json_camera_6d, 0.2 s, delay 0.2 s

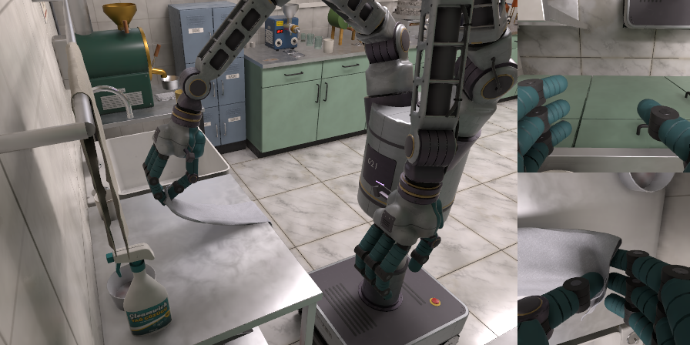R -287 59 1152, -32 88 36, -85 -9 -52, 0, tips 0 -15 230, 37 12 233, 0 14 234, -37 13 234. L 343 245 920, 0 85 52, 90 -22 37, 96, tips 0 63 232, 37 -61 235, 0 -61 235, -37 -61 235. Camera 1695, 0 -86 -52
{"right": {"position": [-0.287, 0.059, 1.152], "rotation": [0.424, 0.473, -0.772, -0.849, -0.089, -0.521], "gripper": 0.000, "thumb": [0.000, -0.015, 0.230], "index": [0.037, 0.012, 0.233], "middle": [0.000, 0.014, 0.234], "ring": [-0.037, 0.013, 0.234]}, "left": {"position": [0.343, 0.245, 0.920], "rotation": [-0.429, -0.469, 0.772, 0.903, -0.225, 0.365], "gripper": 0.096, "thumb": [0.000, 0.063, 0.232], "index": [0.037, -0.061, 0.235], "middle": [0.000, -0.061, 0.235], "ring": [-0.037, -0.061, 0.235]}}

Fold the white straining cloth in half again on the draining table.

{"right": {"position": [-0.325, 0.086, 1.148], "rotation": [0.426, 0.469, -0.774, -0.843, -0.105, -0.527], "gripper": 0.000, "thumb": [0.000, -0.014, 0.230], "index": [0.037, 0.013, 0.234], "middle": [0.000, 0.011, 0.233], "ring": [-0.037, 0.014, 0.234]}, "left": {"position": [0.343, 0.245, 0.921], "rotation": [-0.429, -0.469, 0.772, 0.903, -0.227, 0.365], "gripper": 0.096, "thumb": [0.000, 0.063, 0.232], "index": [0.037, -0.061, 0.235], "middle": [0.000, -0.061, 0.235], "ring": [-0.037, -0.061, 0.235]}}
